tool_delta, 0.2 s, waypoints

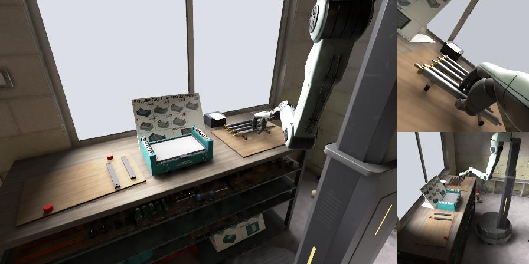R 368 580 1195, -11 97 21, -44 -24 87, 16, tips 19 38 148, 31 73 150, 8 73 149, -14 52 67. Base. Camera 633, 0 44 90, 100 1 0

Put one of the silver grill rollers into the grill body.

R500501495500500500485t502518494i498491497m500493497r500499500 B500500501
